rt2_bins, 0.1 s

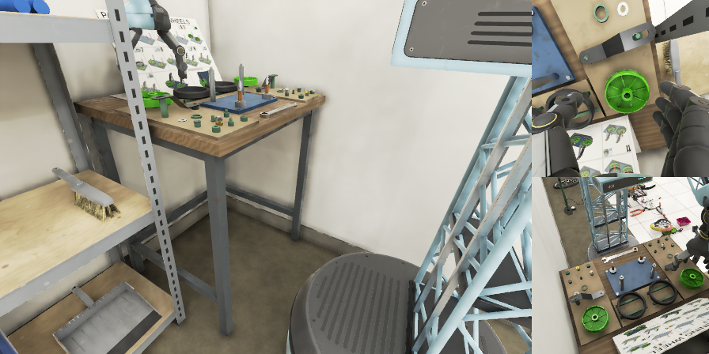R 794 49 909, -1 0 -100, 41 91 -1, 126, tips 0 -77 176, 30 73 178, 0 73 178, -30 74 178. Base. Camera 146 586 1012, 40 -78 -49, -88 -48 3

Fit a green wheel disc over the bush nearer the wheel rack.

0 130 129 126 128 128 128 41 128 128 128 128 128 128 128 128 128 128 128 128 128 128 128
